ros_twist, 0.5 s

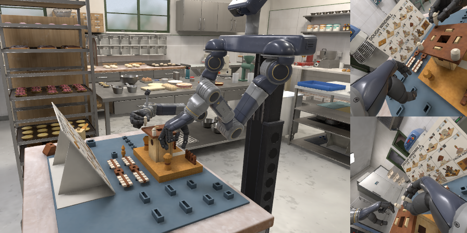R 552 -60 1102, 0 100 0, 100 0 1, 10, tips 14 33 124, 24 58 125, 6 59 125, -10 43 56, -22 42 51. L 521 168 1062, 0 0 -100, -91 42 0, 48, tips 14 -15 124, 24 -78 125, 6 -78 125, -10 -40 66, -21 -39 60. Base. Camera 954 982 1448, -45 -85 -28, -88 47 1

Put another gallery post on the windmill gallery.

right_twist: {linear: {x: 0.013, y: 0.010, z: -0.018}, angular: {x: 0.11, y: 0.09, z: 0.00}}
right_gripper: {position: 0.000}
right_thumb: {thumb_x: 0.000, thumb_y: 0.000, thumb_z: 0.000}
right_index: {index_x: 0.000, index_y: 0.000, index_z: 0.000}
right_middle: {middle_x: 0.000, middle_y: 0.000, middle_z: 0.000}
right_ring: {ring_x: 0.000, ring_y: 0.000, ring_z: 0.000}
right_little: {little_x: 0.000, little_y: 0.000, little_z: 0.000}
left_twist: {linear: {x: 0.000, y: 0.000, z: 0.000}, angular: {x: 0.00, y: 0.00, z: 0.00}}
left_gripper: {position: 0.047}
left_thumb: {thumb_x: 0.000, thumb_y: 0.000, thumb_z: 0.000}
left_index: {index_x: 0.000, index_y: 0.000, index_z: 0.000}
left_middle: {middle_x: 0.000, middle_y: 0.000, middle_z: 0.000}
left_ring: {ring_x: 0.000, ring_y: 0.000, ring_z: 0.000}
left_little: {little_x: 0.000, little_y: 0.000, little_z: 0.000}
cmd_vel: {linear: {x: 0.000, y: 0.000}, angular: {z: 0.000}}
